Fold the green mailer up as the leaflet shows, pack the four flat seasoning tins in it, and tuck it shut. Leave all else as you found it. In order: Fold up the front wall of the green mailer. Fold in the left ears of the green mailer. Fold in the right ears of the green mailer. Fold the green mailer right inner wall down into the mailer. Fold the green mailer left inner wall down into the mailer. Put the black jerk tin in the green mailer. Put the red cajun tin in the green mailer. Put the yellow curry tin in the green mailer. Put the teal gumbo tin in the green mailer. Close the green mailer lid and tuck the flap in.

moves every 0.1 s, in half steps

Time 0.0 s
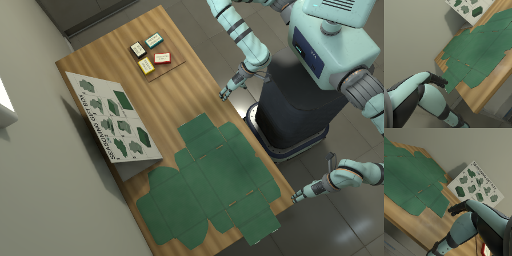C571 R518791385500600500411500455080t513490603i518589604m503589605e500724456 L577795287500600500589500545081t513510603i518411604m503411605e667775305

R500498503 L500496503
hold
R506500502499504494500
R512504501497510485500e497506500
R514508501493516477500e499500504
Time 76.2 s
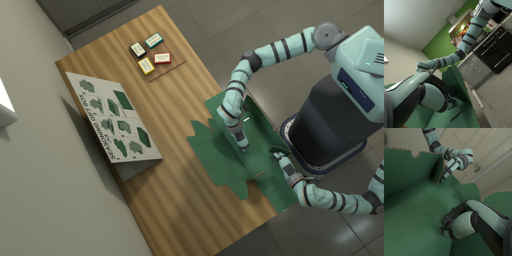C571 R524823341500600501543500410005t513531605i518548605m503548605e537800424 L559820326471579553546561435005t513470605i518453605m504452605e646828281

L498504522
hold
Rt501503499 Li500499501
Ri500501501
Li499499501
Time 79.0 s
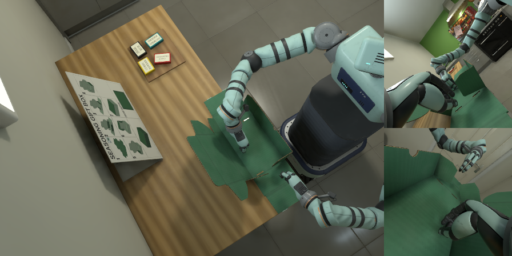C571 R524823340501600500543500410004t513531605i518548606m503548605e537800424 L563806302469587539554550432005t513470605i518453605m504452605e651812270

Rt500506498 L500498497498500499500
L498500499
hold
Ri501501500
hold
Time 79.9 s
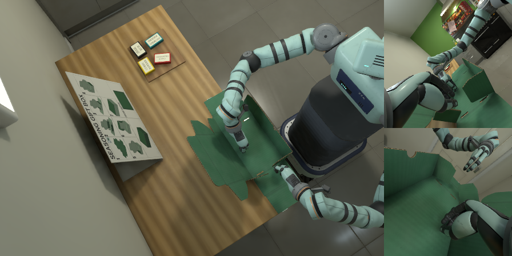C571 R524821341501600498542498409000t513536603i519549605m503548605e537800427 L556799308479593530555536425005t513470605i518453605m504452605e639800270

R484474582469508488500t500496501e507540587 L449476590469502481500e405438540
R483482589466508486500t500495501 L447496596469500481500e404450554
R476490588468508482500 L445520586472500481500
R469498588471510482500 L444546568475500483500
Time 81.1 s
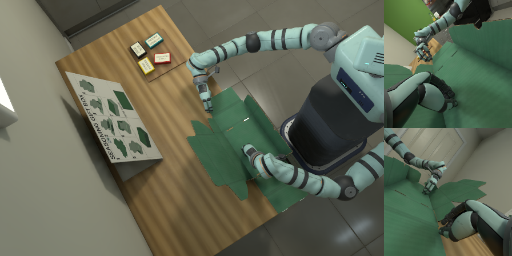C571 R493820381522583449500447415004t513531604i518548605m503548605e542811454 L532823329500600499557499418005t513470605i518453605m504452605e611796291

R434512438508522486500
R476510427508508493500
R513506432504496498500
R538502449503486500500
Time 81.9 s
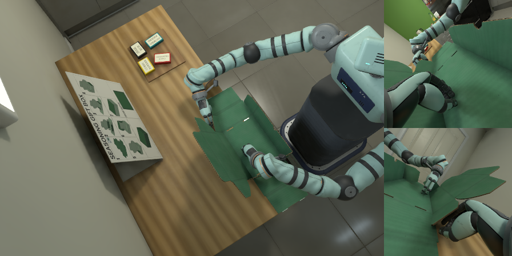C571 R496823367531583454504451413004t512531604i517548605m503548605e540811443 L532823329500600499557499418004t513469604i518453605m504452605e611796291

R570482502483490522500
R566472484479494524500
R559472467478496521500
R550482453481496518500i501501501 Li500497501m499500500
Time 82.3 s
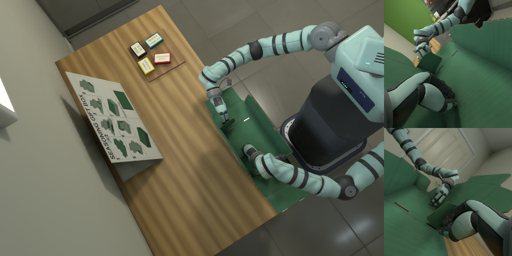C571 R509819365520582446516443420003t513531604i517547605m503548605e546820451 L532823329500600499558499418004t513470604i518454605m504452605e611796291

R537498440487500513500
R522514433494504511500 Lt499499500
R511514447497504508500m500502501
R501506476 Li500496501
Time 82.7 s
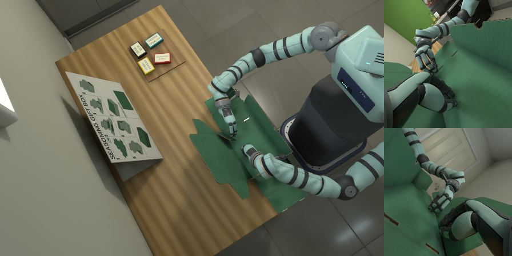C571 R515819352511579439522438424004t513531604i518548606m503547605e548825444 L532823329500600499558499418004t513469604i518453605m503452605e611796291

R499502494m500502501
Rm500502501
Lm501499501
Ri499500500 Li500496501
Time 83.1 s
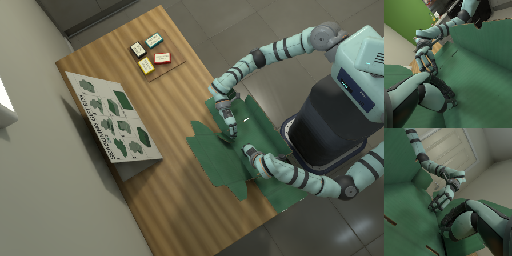C571 R515820350510578439522438425004t513531604i518548606m504548605e548826444 L532823329500600499558499418004t513469604i518453605m503452605e611796291

R495494519501498498500 Lt498499500
R489488553503494492500
R479490575506496489500 Li500496501
R470498583511500489500 Lt498500500i500496501
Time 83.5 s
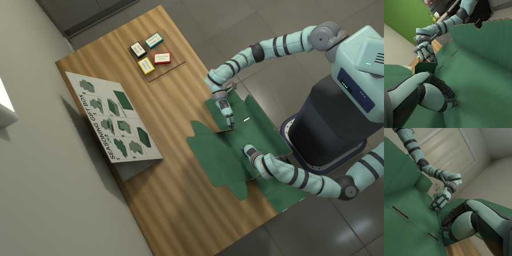C571 R512818363516580442520440423005t513531604i517548606m503549606e547823450 L532823329500600499558499418004t513469604i518453605m504452605e611796291

R477502587511502496500
R498500593507504508500m500499500
R516502596502504517500 Li500496501
R524504595500504520500
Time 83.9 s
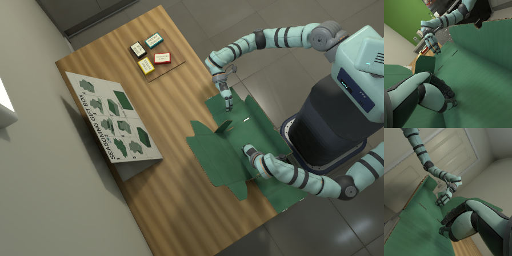C571 R513819383507583444522444420004t513531604i517548606m503548606e552822467 L532823329500600499558499418004t513469604i518452605m504452605e611796291

R539506589500502520500
R559510577498500522500
R576512565497498523500
R585512557499496524500 Li500496502
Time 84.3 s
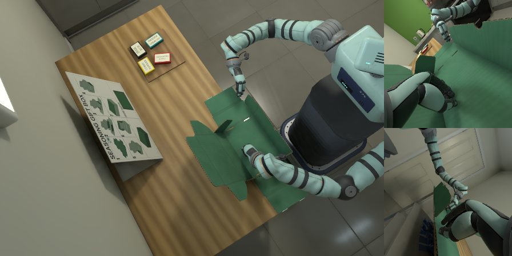C571 R526821400492582443531447421004t513531604i517548606m503548606e567826484 L532823329500600499558499418004t513469604i517452605m504452605e611796291

R580510525500494520500
R563508476499496512500
R536506444 Lt498500500
R510504439500498500500e477518461 Li501494501
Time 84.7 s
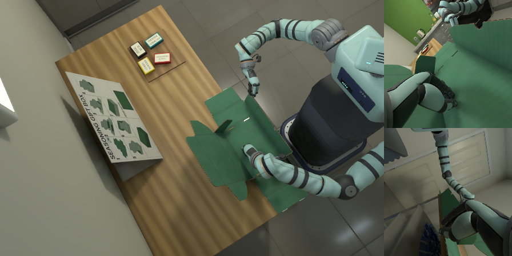C571 R537823395486580442537450422004t513531604i517548606m503548606e575831487 L532823329500600500558500418004t513469605i517453605m504453605e611796291

R485502445499496494500 Lm500498500
R464500449498492486500
R458496449500488480500
R466488450503484474500m500501500 Lm499499501
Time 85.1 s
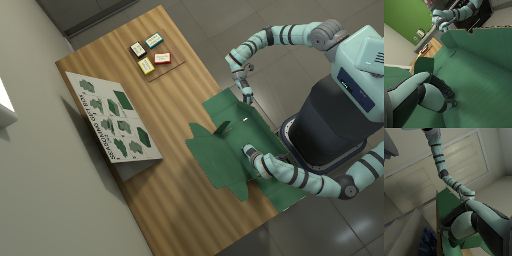C571 R531823384501581442536445424004t516530604i517548606m504546605e564830477 L532823329500600499558499418005t511469604i518452605m504451605e611796291

R477482449502482471500
R489478446502482471500t496501500 Li501495502
R505482442503484474500m499505501
R518494438502486478500 Lt501500501
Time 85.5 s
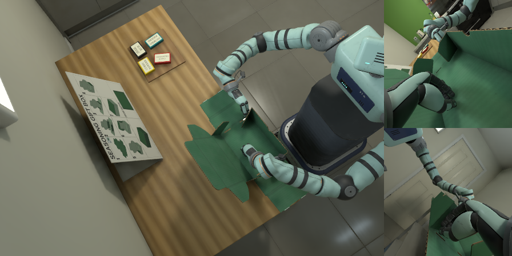C571 R530819372526579445534439428002t512531604i517544604m503548605e553825464 L531823329500600499558499418004t510469604i518453605m503452605e611796291

R521500450501490486500t501500500i501505501 Lt502500501
R514500476502496494500t501500500i501505501m500499500
Ri501504501 Lt502501500
Lt503502500m501500500
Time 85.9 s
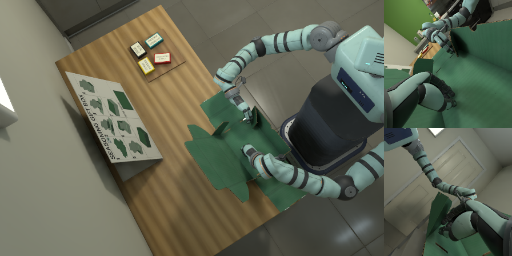C571 R533820367531579446533438429004t513531604i518548605m503548605e551825459 L531823329500600499558500418004t511468605i518452606m503452605e611796291

Ri500503501
hold
Lt504501500
R500500497
Ri500501500
hold
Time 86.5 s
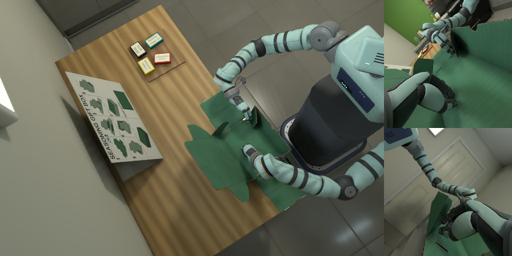C571 R532820367531578446533438429005t513531604i518550606m503548605e551825459 L531823329500600500558500418005t513469604i518453605m504452605e611796291

Ri500499500 Lt503501501
Lm499500500
R505500497 Lt502501501
R527506485501496496500
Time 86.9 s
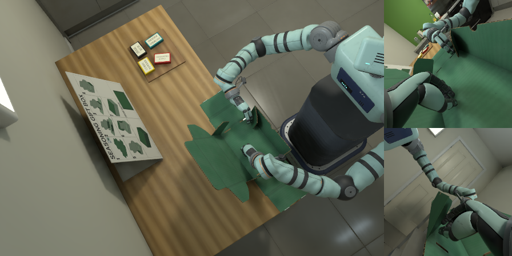C571 R533820367532578446533438429004t513531604i518548606m503548605e551825459 L531823329500600500558500418004t513469604i518452605m503452605e611796291

R545510475503492492500i500499499
R533506480
R512500491501498498500
R503498500501500498500
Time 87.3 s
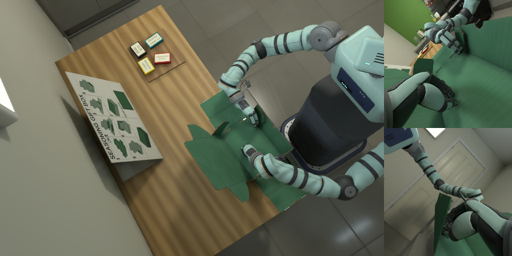C571 R539821363536578449534438429003t512531604i517546604m503548605e551827457 L531823329500600500558500418004t513469605i518452605m503452605e611796291

Ri501502501 Li500494501
hold
R496498502 Lt501502500m501500500
R473498515496504505500
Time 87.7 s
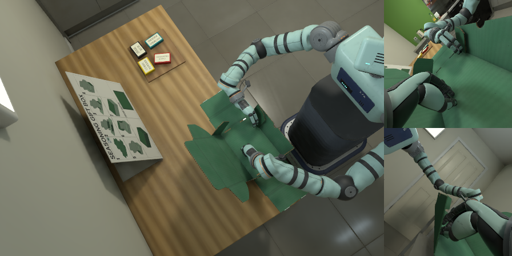C571 R538821364535578448533438429004t513531604i518548605m503548605e551827457 L532823329500600500558500418004t513468604i518451605m503452605e611796291

R451494533495508509500 Lt501503501
R456496549496512515500 Lt501503501
R470494558499512517500i499500500
R480480561504508514500 Lt501504501i500496502
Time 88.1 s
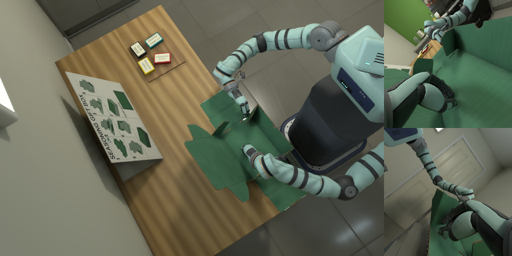C571 R529820376522580445534440427004t513531604i518548605m503548605e553825465 L532823329500600499558500418004t513468604i518452605m504452605e611796291

R483466563508502506500
R485456564510496500500i500499500
R486456560512494497500
R493470535
